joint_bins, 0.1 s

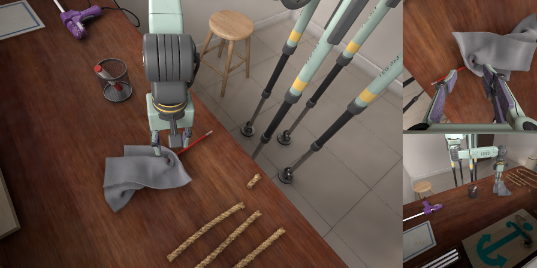R joints -21 99 -88 85 -81 93 -3, 476 516 828, -1 0 -100, 94 34 -1, 52. Torso joints 574. Camera 409 791 1312, 0 -54 -84, -98 -16 10

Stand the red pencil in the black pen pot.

129 129 128 130 129 127 141 104 128
